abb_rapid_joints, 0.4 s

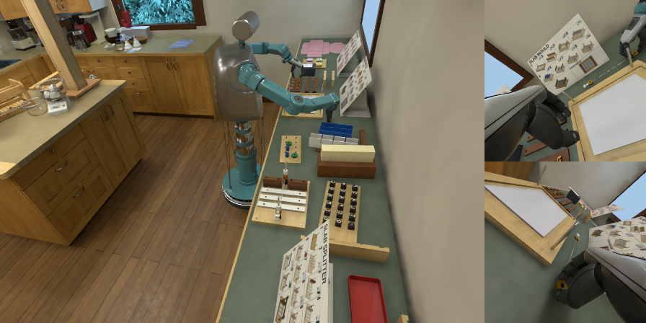R joints 61 34 -68 64 92 -53 -50, 564 -190 880, 0 0 -100, 43 90 0, 17, tips 15 31 124, 22 62 125, 4 63 125. L joints 70 50 -68 130 45 -88 67, 444 170 1050, 0 0 -100, -99 11 0, 31, tips 15 -24 125, 21 -70 126, 4 -70 125. Torso joints 371. Base. Camera -107 -1742 1893, 3 77 -63, 99 -12 -9
T_ROB_R: MoveAbsJ [61.3,34.1,-67.6,63.7,92.2,-52.7,-49.6], vmax, fine, tool0;
T_ROB_R: g_MoveTo 16.7;
T_ROB_R: Set_thumb [15.0,31.0,123.8];
T_ROB_R: Set_index [21.7,62.0,125.0];
T_ROB_R: Set_middle [4.4,63.3,124.8];
T_ROB_L: MoveAbsJ [69.9,50.2,-67.8,130.3,45.2,-87.6,66.9], vmax, fine, tool0;
T_ROB_L: g_MoveTo 30.9;
T_ROB_L: Set_thumb [15.2,-24.0,124.7];
T_ROB_L: Set_index [21.2,-69.8,125.7];
T_ROB_L: Set_middle [4.2,-70.0,125.3];
Set_torso [371.3];
Set_base [0.0,0.0,0.0];

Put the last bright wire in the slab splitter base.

T_ROB_R: MoveAbsJ [57.7,43.3,-68.3,77.6,86.9,-47.9,-36.6], vmax, fine, tool0;
T_ROB_R: g_MoveTo 2.0;
T_ROB_R: Set_thumb [16.4,44.8,119.9];
T_ROB_R: Set_index [20.7,54.0,122.5];
T_ROB_R: Set_middle [4.4,57.8,123.4];
T_ROB_L: MoveAbsJ [69.9,50.2,-67.8,130.3,45.2,-87.7,66.9], vmax, fine, tool0;
T_ROB_L: Set_thumb [15.2,-24.1,124.7];
T_ROB_L: Set_index [21.2,-69.8,125.8];
T_ROB_L: Set_middle [4.2,-70.1,125.2];
Set_base [0.0,-0.1,0.0];
